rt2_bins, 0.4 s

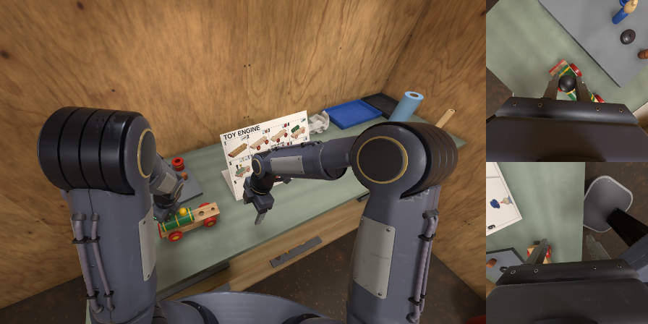R 416 7 150, -9 15 -98, -87 -50 0, 76. L 386 311 133, 9 33 -94, 97 -26 0, 30. Base. Camera 53 8 770, 69 6 -72, 9 -100 0

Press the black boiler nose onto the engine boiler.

0 128 128 128 128 128 128 79 128 128 128 128 128 128 143 128 128 128
